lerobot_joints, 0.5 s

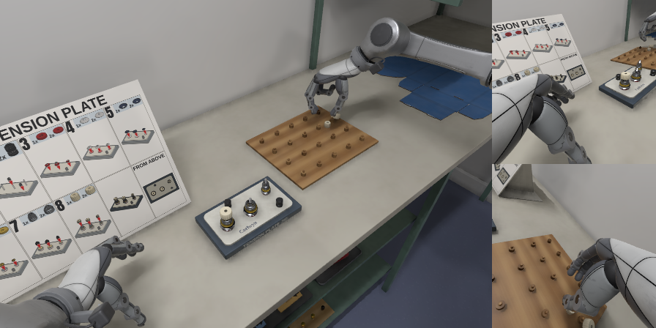R joints 30 79 -28 75 -73 58 148, 625 -497 86, -2 11 -99, 91 42 3, 34, tips 15 26 134, 26 76 136, 7 76 135, -11 44 71. L joints 62 75 -72 117 -106 26 -134, 532 126 78, -6 -45 -89, -91 40 -14, 104, tips 9 10 133, 25 -112 135, 6 -113 135, -11 -113 131. Torso joints 680. Base. Camera 189 160 601, 56 -47 -68, -67 -74 -4
{"right_j1.pos": 30.2, "right_j2.pos": 78.6, "right_j3.pos": -28.0, "right_j4.pos": 74.5, "right_j5.pos": -72.8, "right_j6.pos": 57.5, "right_j7.pos": 148.2, "right_grip.pos": 32, "right_thumb_x.pos": 14.5, "right_thumb_y.pos": 25.9, "right_thumb_z.pos": 133.9, "right_index_x.pos": 26.0, "right_index_y.pos": 75.8, "right_index_z.pos": 135.5, "right_middle_x.pos": 6.9, "right_middle_y.pos": 75.7, "right_middle_z.pos": 135.4, "right_ring_x.pos": -11.0, "right_ring_y.pos": 43.8, "right_ring_z.pos": 71.2, "left_j1.pos": 62.4, "left_j2.pos": 74.8, "left_j3.pos": -72.0, "left_j4.pos": 117.1, "left_j5.pos": -106.2, "left_j6.pos": 26.0, "left_j7.pos": -133.7, "left_grip.pos": 100, "left_thumb_x.pos": 8.8, "left_thumb_y.pos": 9.9, "left_thumb_z.pos": 133.1, "left_index_x.pos": 24.9, "left_index_y.pos": -112.5, "left_index_z.pos": 134.8, "left_middle_x.pos": 6.5, "left_middle_y.pos": -112.6, "left_middle_z.pos": 135.3, "left_ring_x.pos": -11.4, "left_ring_y.pos": -113.3, "left_ring_z.pos": 131.3, "t1.pos": 680.2, "forward.pos": 0.0, "left.pos": 0.0, "turn_left.pos": 0.0}

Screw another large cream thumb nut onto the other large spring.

{"right_j1.pos": 30.2, "right_j2.pos": 76.0, "right_j3.pos": -27.1, "right_j4.pos": 65.3, "right_j5.pos": -67.1, "right_j6.pos": 61.3, "right_j7.pos": 143.8, "right_grip.pos": 32, "right_thumb_x.pos": 14.6, "right_thumb_y.pos": 25.5, "right_thumb_z.pos": 133.7, "right_index_x.pos": 26.0, "right_index_y.pos": 75.8, "right_index_z.pos": 135.6, "right_middle_x.pos": 6.9, "right_middle_y.pos": 75.6, "right_middle_z.pos": 135.5, "right_ring_x.pos": -11.0, "right_ring_y.pos": 43.8, "right_ring_z.pos": 71.2, "left_j1.pos": 62.4, "left_j2.pos": 74.8, "left_j3.pos": -72.0, "left_j4.pos": 117.1, "left_j5.pos": -106.1, "left_j6.pos": 26.0, "left_j7.pos": -133.7, "left_grip.pos": 100, "left_thumb_x.pos": 8.8, "left_thumb_y.pos": 9.9, "left_thumb_z.pos": 133.1, "left_index_x.pos": 24.9, "left_index_y.pos": -112.5, "left_index_z.pos": 134.8, "left_middle_x.pos": 6.5, "left_middle_y.pos": -112.6, "left_middle_z.pos": 135.3, "left_ring_x.pos": -11.4, "left_ring_y.pos": -113.3, "left_ring_z.pos": 131.3, "t1.pos": 680.2, "forward.pos": 0.0, "left.pos": 0.0, "turn_left.pos": 0.0}
